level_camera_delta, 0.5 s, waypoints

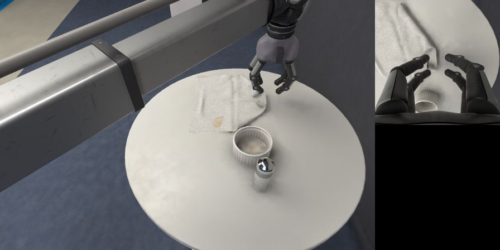R 182 431 518, 0 100 0, 99 0 -15, 30, tips 18 -23 146, 18 23 146, -18 23 146, -18 -23 147. Camera 492, -7 74 67, 100 10 0

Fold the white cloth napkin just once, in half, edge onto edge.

R442500530501455497486t500503500i500496500m500496500r500505500
